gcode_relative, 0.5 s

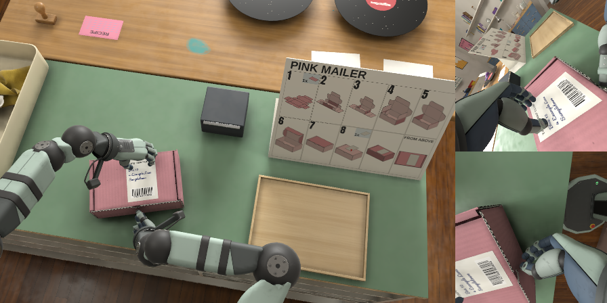R 483 -44 47, 79 49 -36, -37 -8 -93, 4, tips 13 31 104, 20 47 105, 5 48 105, -8 34 56. L 606 -41 92, 0 0 -100, -28 96 0, 37, tips 13 -15 105, 17 -64 105, 3 -64 105, -11 -64 102. Base. Camera 224 -263 1100, 38 0 -92, 1 -100 1

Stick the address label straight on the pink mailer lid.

T1 G91 G1 X0.0 Y0.0 Z0.0 A0.0 B0.0 C0.0 S3.8
T2 G91 G1 X3.6 Y0.3 Z-5.8 A0.0 B0.0 C0.0 S12.4
T2 M100 (thumb) 0.1 -5.2 -0.1
T2 M100 (index) 0.0 6.5 0.1
T2 M100 (middle) 0.0 6.4 0.1
T2 M100 (ring) 0.0 7.4 0.1
